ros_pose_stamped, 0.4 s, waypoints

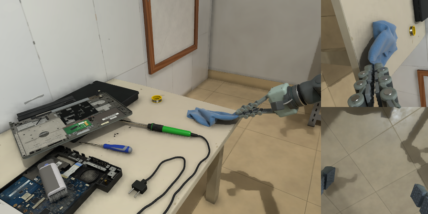R 548 90 189, 0 0 -100, 0 100 0, 116. L 450 546 45, 58 58 -58, 41 41 82, 2. Camera -154 906 465, 85 -12 -50, -17 -98 -5
right_pose: {position: {x: 0.5483, y: 0.0897, z: 0.1888}, orientation: {x: 0.000, y: -1.000, z: 0.000, w: 0.000}}
right_gripper: {position: 0.1160}
left_pose: {position: {x: 0.4500, y: 0.5463, z: 0.0448}, orientation: {x: 0.341, y: 0.819, z: 0.426, w: 0.177}}
left_gripper: {position: 0.0017}

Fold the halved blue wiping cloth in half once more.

right_pose: {position: {x: 0.5482, y: 0.0899, z: 0.1889}, orientation: {x: 0.000, y: -1.000, z: 0.000, w: 0.000}}
left_pose: {position: {x: 0.4516, y: 0.5259, z: 0.0267}, orientation: {x: 0.337, y: 0.810, z: 0.443, w: 0.182}}
left_gripper: {position: 0.0001}
